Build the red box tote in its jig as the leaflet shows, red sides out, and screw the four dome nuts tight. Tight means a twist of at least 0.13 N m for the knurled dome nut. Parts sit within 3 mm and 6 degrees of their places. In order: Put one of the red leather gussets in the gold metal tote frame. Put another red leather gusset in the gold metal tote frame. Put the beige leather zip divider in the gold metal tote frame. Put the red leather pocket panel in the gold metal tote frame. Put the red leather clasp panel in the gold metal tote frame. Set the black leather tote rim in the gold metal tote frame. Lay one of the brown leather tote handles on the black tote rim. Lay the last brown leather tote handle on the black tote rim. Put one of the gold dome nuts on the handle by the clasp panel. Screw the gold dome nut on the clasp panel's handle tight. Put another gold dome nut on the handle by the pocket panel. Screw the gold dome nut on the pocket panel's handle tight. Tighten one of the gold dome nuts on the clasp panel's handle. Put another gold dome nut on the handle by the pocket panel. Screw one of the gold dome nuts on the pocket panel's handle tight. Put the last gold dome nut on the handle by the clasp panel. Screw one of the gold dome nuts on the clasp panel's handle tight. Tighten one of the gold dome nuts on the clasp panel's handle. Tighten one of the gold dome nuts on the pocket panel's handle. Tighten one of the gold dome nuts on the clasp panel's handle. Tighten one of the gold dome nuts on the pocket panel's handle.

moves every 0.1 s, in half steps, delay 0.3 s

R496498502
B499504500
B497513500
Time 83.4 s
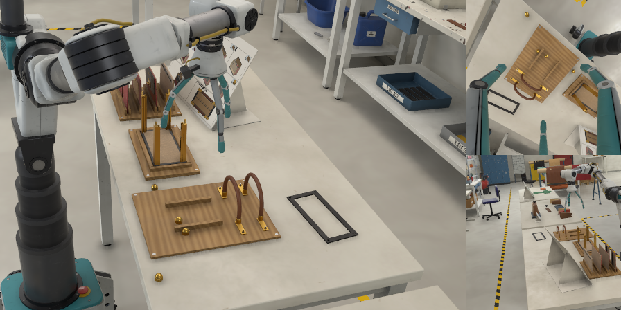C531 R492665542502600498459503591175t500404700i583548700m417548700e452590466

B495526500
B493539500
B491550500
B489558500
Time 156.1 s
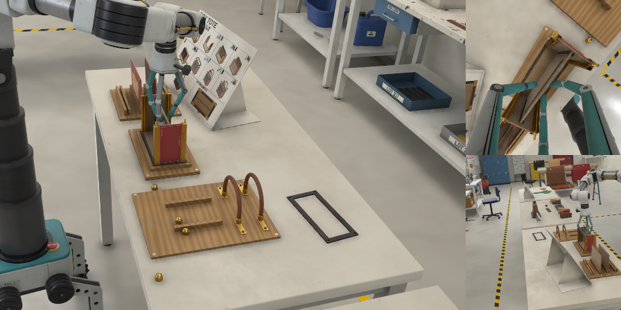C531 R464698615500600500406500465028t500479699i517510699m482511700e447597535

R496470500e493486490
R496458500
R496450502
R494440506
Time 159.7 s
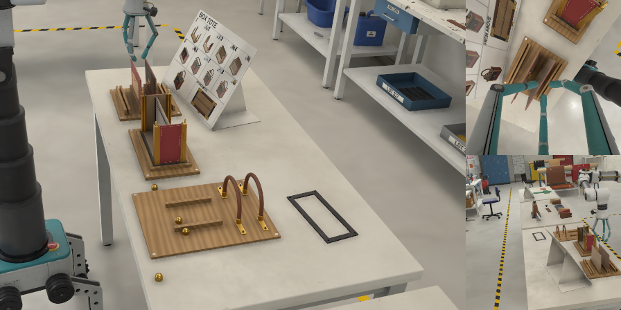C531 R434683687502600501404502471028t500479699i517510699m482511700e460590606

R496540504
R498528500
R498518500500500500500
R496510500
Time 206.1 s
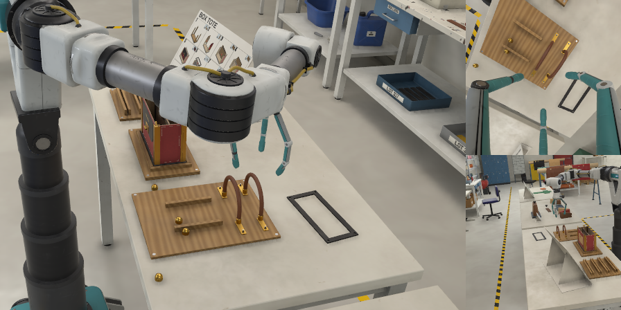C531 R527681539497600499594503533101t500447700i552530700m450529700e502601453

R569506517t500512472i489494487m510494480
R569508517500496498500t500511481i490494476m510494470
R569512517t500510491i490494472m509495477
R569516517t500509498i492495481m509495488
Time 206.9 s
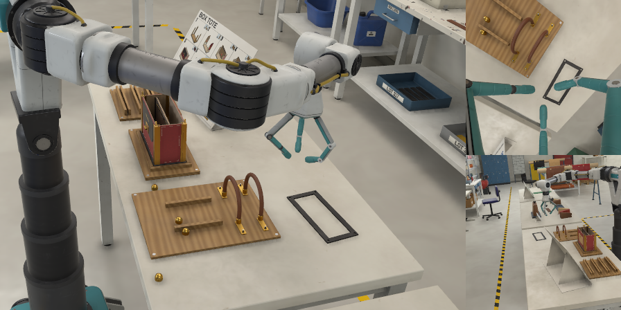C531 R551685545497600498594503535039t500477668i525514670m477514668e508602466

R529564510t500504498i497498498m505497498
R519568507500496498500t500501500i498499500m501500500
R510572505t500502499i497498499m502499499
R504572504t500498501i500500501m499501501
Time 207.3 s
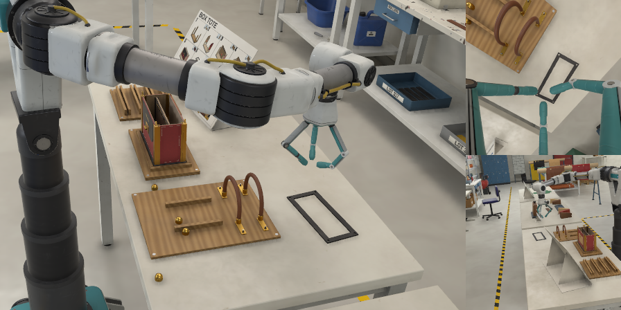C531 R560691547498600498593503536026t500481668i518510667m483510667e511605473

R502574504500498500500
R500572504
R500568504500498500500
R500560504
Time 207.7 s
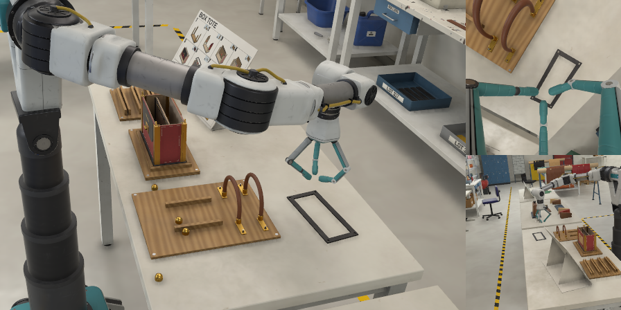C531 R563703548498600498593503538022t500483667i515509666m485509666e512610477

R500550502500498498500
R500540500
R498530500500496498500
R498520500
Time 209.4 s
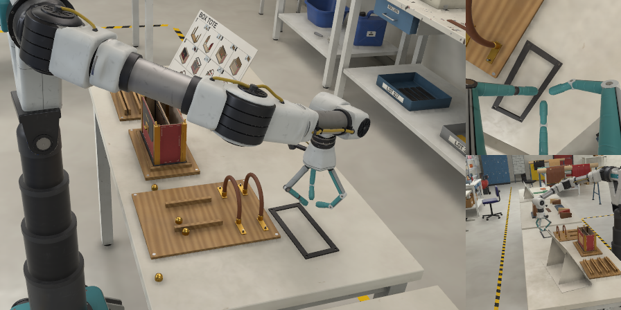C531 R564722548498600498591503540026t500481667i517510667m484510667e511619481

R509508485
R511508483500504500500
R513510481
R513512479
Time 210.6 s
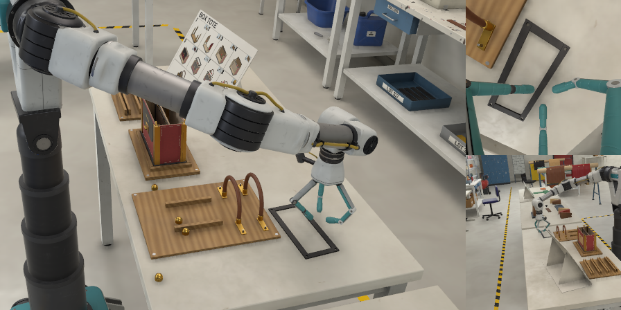C531 R570728542498600498593503537038t500475667i522513667m478512667e511622482

hold
R496502502
hold
hold
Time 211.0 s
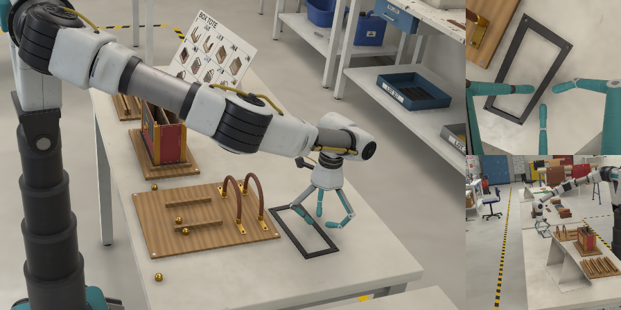C531 R570732542498600498593502537038t500475667i522513667m478512667e511624483

hold
R496498500
R496500500
R496502500
R498504500
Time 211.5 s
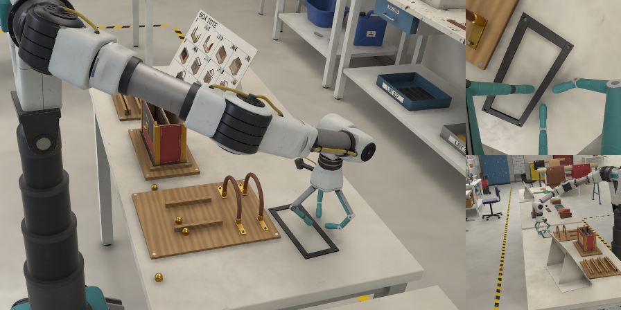C531 R570732542498600498593502537038t500475667i522513667m478512667e511624483

hold
R498502500
R498502500
R496502500
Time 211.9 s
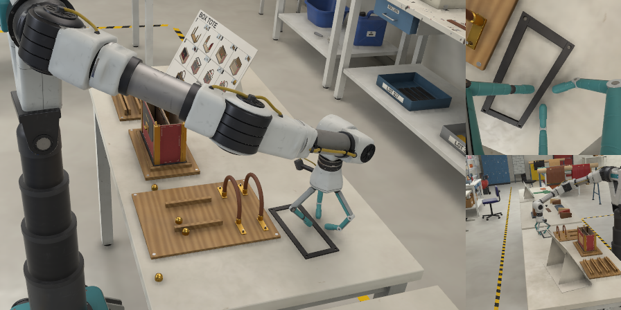C531 R570733542498600498593502537038t500475667i522513667m478512667e510624483

R496502500
hold
hold
hold
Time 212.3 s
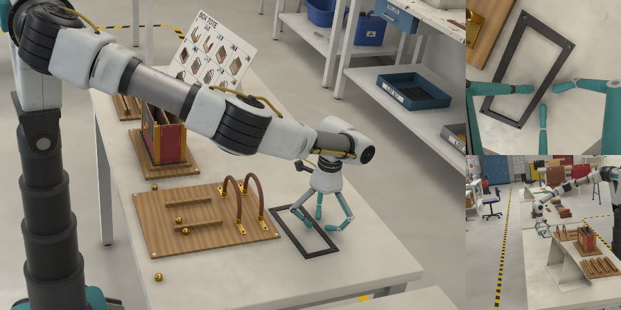C531 R570734542498600498593502537038t500475667i522513667m478512667e510625484

R498498500
R498500500
R498502502
R498502502
R498502502
R498504502
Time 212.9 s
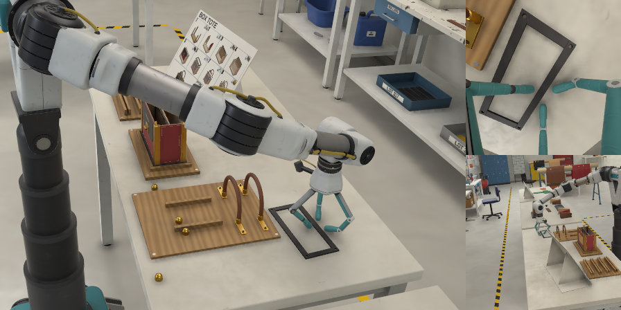C531 R570735542498600498593502537038t500475667i522513667m478512667e510625484

hold
Rt500499501
hold
hold
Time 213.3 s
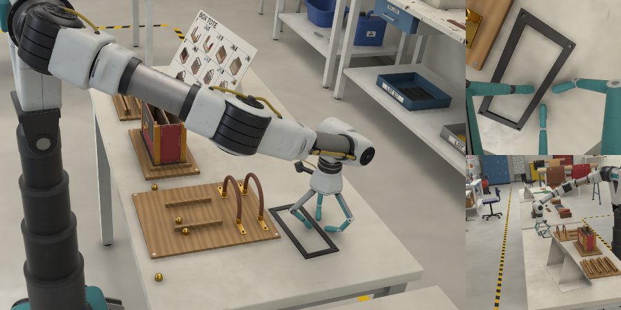C531 R570735542498600498593502537038t500475667i522513667m478512667e510626484

R496504500t500499502
Rt500501501i498499500m502499500
Rt500504501i496497500m504498500
hold
Rt500504501i496497500m504498500
Rt500504501i496498500m504498500
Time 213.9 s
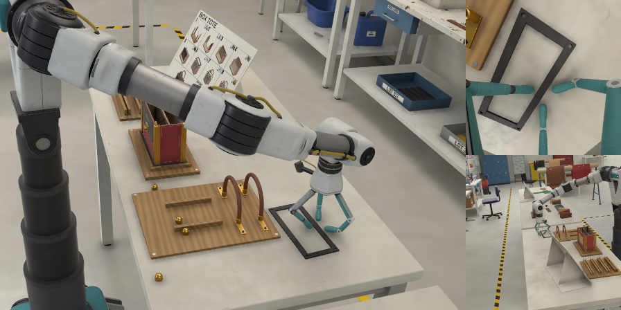C531 R570735542498600498593503537036t500475667i521512667m479512667e510626484

Ri496498500m504498500
Rt500503501i496498500m504498500
Rt500503501i496498500m504498500
Rt500503501i496498500m504498500
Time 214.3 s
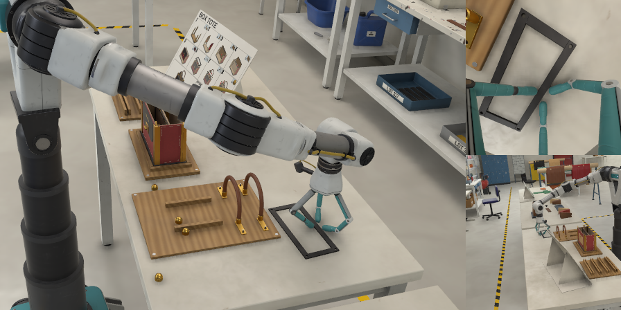C531 R570735542498600498593503537024t500482666i515509667m484509667e510626484

Rt500498501i496498500m504498500
Ri496497500m504498500
R498504500i496497500m504497500
Ri496497500m504497500
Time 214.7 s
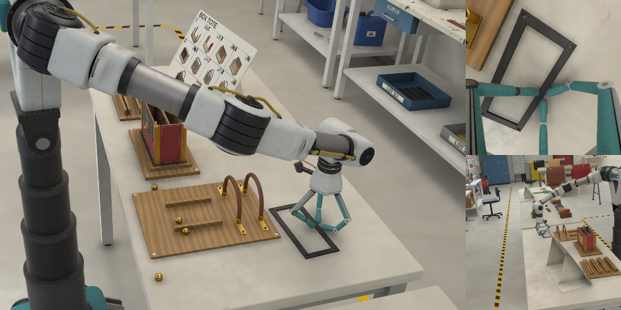C531 R570735542498600498593502537016t500484666i511507667m488507667e510626484

R496504500500500500500m504497500
Ri496497500m499500500
Rt500499501i496497500
R494502498
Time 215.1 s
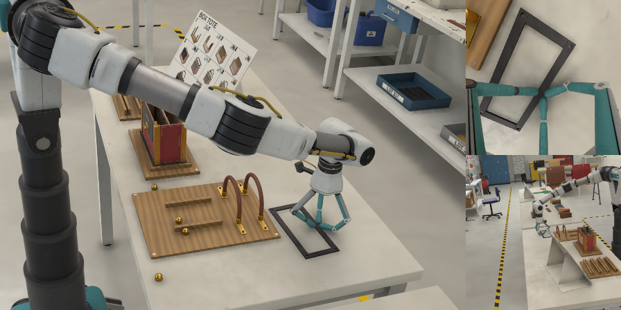C531 R570735542498600498593502537011t500482666i507505667m492505667e510626485

R494498498i500498500m501499500
R496492498t500502500i498497498m505497498
R496484498t500503499i497496497e502490498
R496478500m504497498
R496472500t500504498i496497497m504498498
R496476500t500503499i496497498
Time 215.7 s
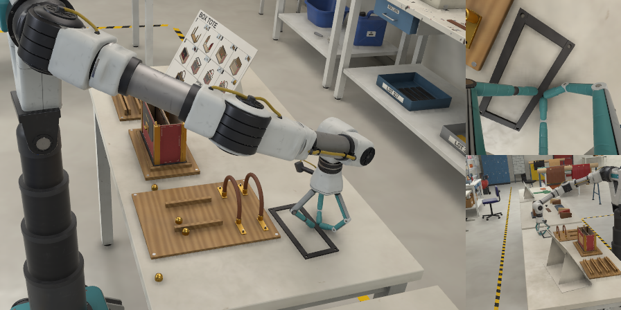C531 R570735542498600498593503537010t500481667i505504667m493504667e510626484

R498482500
Rt500502500
Rt500502500i496498498m504499499
Rt500502502i498500501m503499502
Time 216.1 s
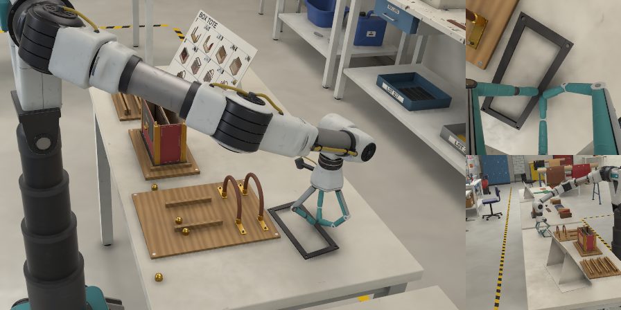C531 R570732542498600498593502537005t500484666i504502666m495502666e511623483

Rt500502502
Rt500503502m503500501
Rt500504500
R494494500t500505500
R492488499t500505500
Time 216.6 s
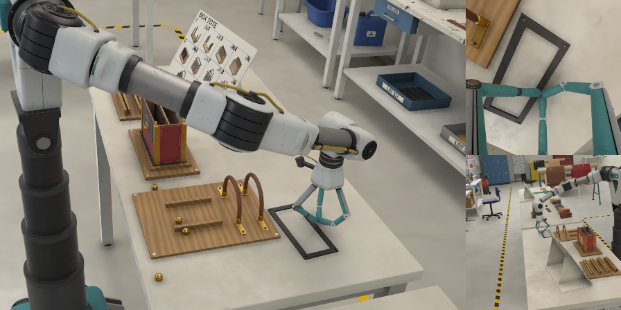C531 R570731542498600498593502537002t500488667i505501668m495501668e511623483

R488478497t500505500
R486470495t500505500
R484464495t500503498i495498497m505498497
R483462493t500504496i492496495m507496495
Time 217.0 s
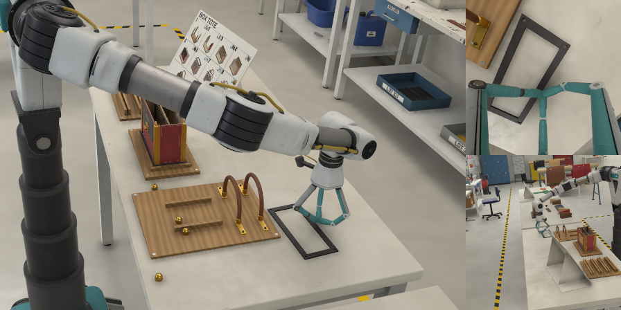C531 R570731542498600498593502537000t500492668i505502669m495502668e511622482

R484464495t500504496
R484468495m507496496
R488476497
hold
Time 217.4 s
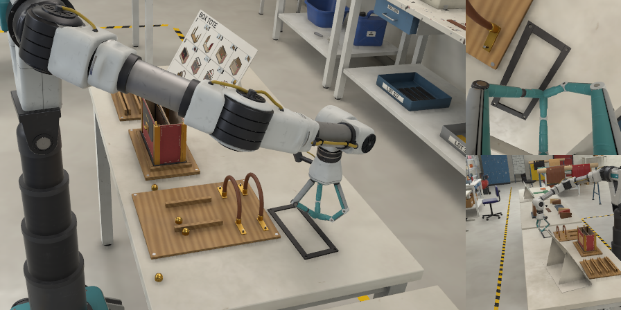C531 R568726541498600498593502537000t500494668i505503669m496503668e510620479

hold
R496496500
hold
hold
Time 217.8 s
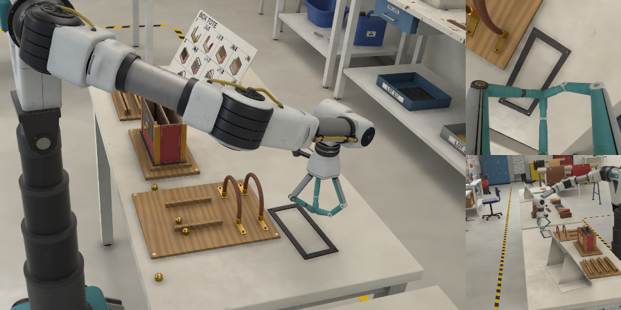C531 R566722540498600498593502537000t500494667i505502668m496502668e510618476

Rt500504499i493496497m507496497
Rt500496507i501501508m498501508
Rt500465528i527516527m473516527
Rt500431533i559535532m440535533
Rt500425522i572542520m428542521
Rm449529504
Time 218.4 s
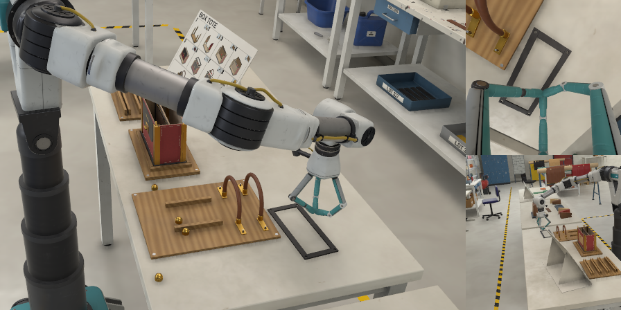C531 R566722540498600498593502537002t500491672i506503674m494503673e510618476

Ri524514496m477514496
Rt500490498i507504498m494504498
hold
Rt500500499i497498500m502499500
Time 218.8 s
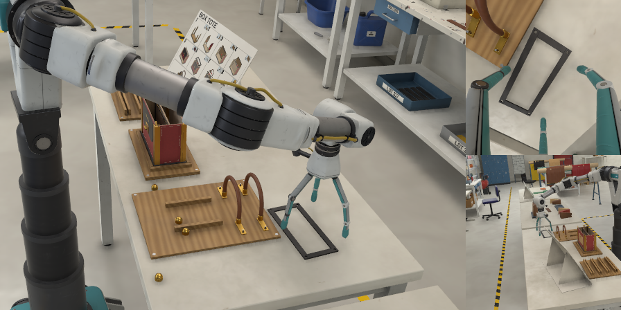C531 R566722540498600498593502537169t500411701i580546701m420546701e510618476

R496498500t500510500i492495500m507495500
Rt500511500i489494500m510494500
R494500498t500511500i490494500m509495500
R492502497t500510500i491495500m509495500
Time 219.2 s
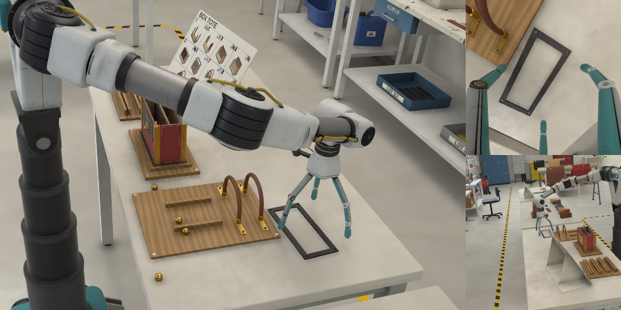C531 R566722540498600498593502537175t500407700i581547700m418547700e510618476

R490504497t500503500i496497501m504498501
R488504497t500510501i486492502m514492502
R488504497t500501500i499499500m502499500
R488506497t500504500i495498500m504498500
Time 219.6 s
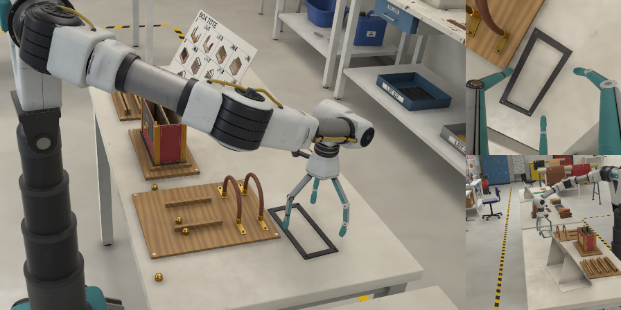C531 R565722540498600498593502537145t500422700i568539700m431540700e510618475

R490506497t500497499i506503498m495503498
R490504499i503502499
R490502499
hold
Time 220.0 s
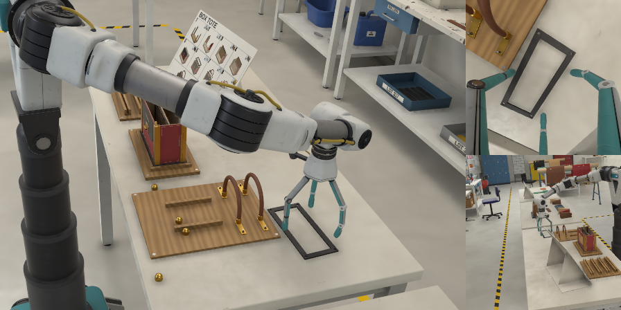C531 R564724539498600498593502537134t500426700i563536700m436537701e509618474

R494500498
hold
hold
hold
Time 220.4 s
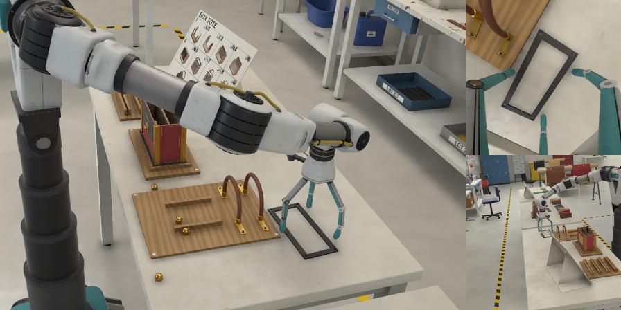C531 R563725539498600498593502537140t500424700i566538700m434539700e509618474

R496498502
R496500502
R496504502
R498506500
R498508500
R496508502
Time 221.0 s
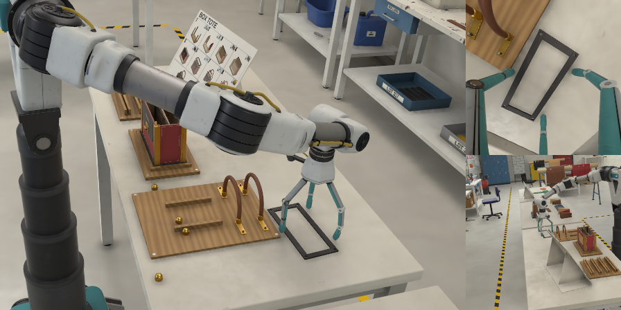C531 R563725538498600498593502537140t500424700i566538700m434539700e509619474

R496508502
R496506502
R498506500
hold
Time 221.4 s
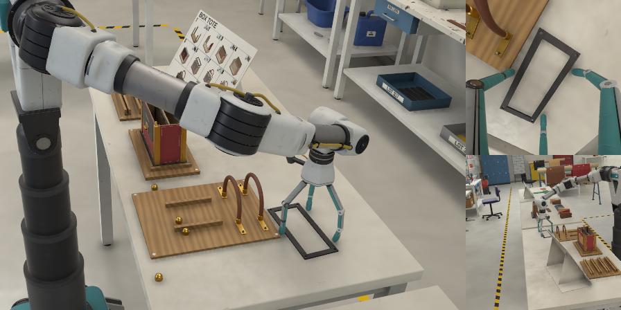C531 R563727538498600498593503537140t500424700i566538700m434539700e509619474

R498506500
Ri501501500
hold
Rm501500500
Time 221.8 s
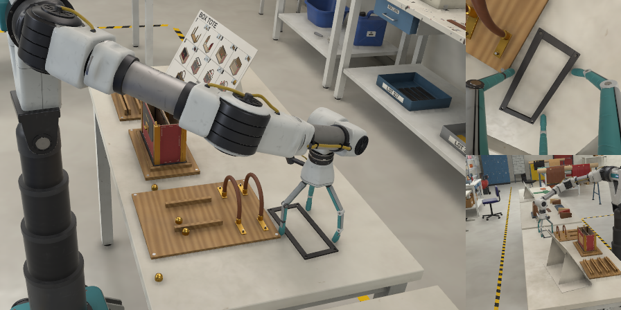C531 R563727539498600499593502537140t500423699i566537699m433538699e509620474

hold
Ri501502500
Rt500505500i495498500m505497500
R496508500
Rt500506500m506497500
Rt500506501i494497501m507496501
Rt500507501i494496501
R498508498m507496501
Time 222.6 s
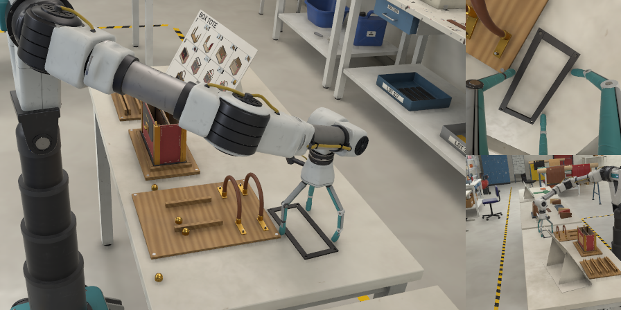C531 R563727539498600499593502537136t500425699i564537699m435537699e509620474

Ri494496501
Rt500506500
Ri494497501m506497501
Rt500501501m506497501
Rt500500501
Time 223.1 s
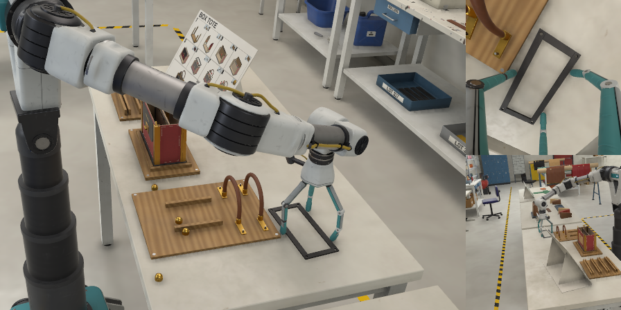C531 R563727539498600499593502537130t500429699i562536699m439535699e509620475

hold
Ri495497500m506497500
Rm506497501
Ri494497501
R494508496i494497501m506496501
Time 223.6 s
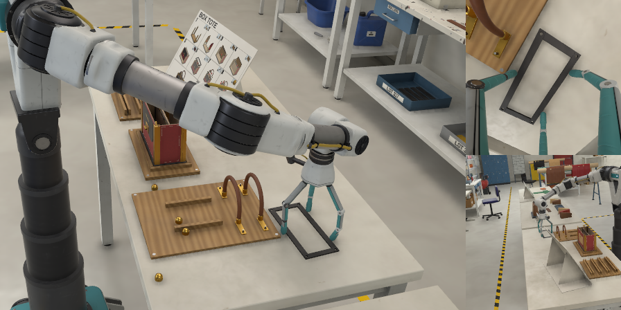C531 R563727539498600499593502537126t500429700i560535699m441534699e509620475

R494506496t500501500
R494504496
R496502496
hold
R496498498i495496500
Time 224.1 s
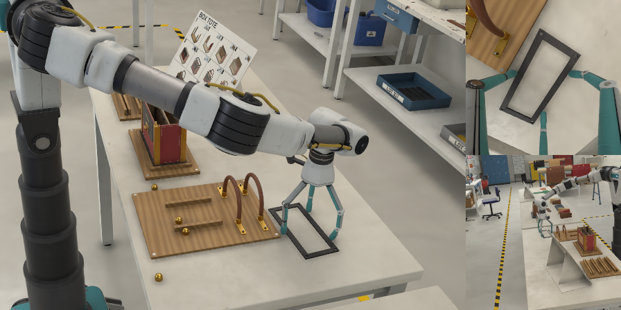C531 R563727539498600499593502537125t500429699i559535699m442534699e509620475

R496496498i499499500m505496500
R496492498t500501500
R496488500m505496500
R496486500m505496500
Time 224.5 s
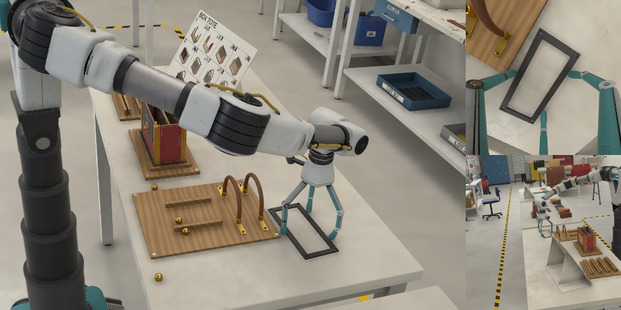C531 R563727539498600498593502537122t500428699i556533699m444533699e509620474

R496484500m505496500
R498486500m505497500
R498488500m505497500
Rm505497500
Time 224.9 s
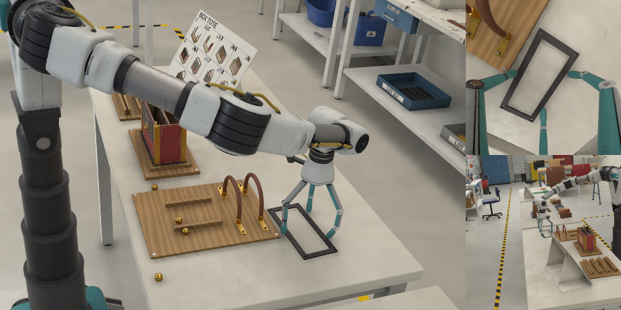C531 R563726538498600498593502537117t500429699i557533699m450529699e509619474

Rm505497500
Rm505497500
Rm504498500
Rm504498500
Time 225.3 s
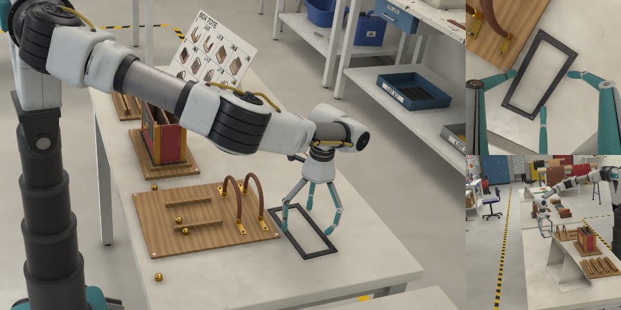C531 R563724538498600498593502537112t500429699i557533699m456525699e509618473

Rm504498500
Rm504498500
Rm504498500
Rm504498500
Rm504498500
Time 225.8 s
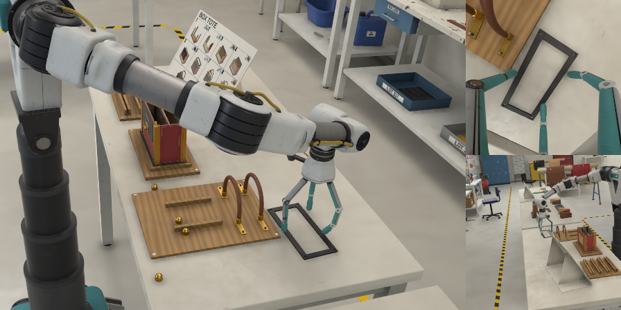C531 R563724538498600498593502537108t500429699i557533699m462522699e509618473

Rm504498500
Rm504498500
Rm504498500
Rm504498500
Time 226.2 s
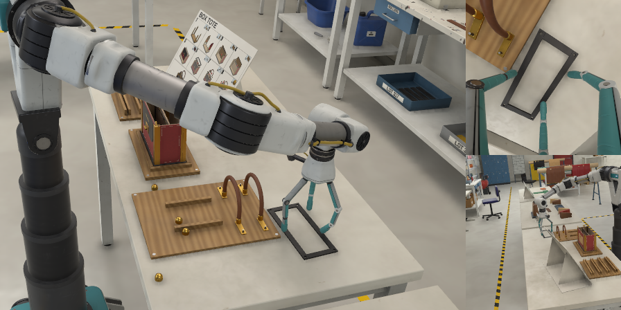C531 R563724538498600498593502537104t500429699i557533699m467520699e509618473

Rm503498500
Rm504497500
hold
Rm504498500
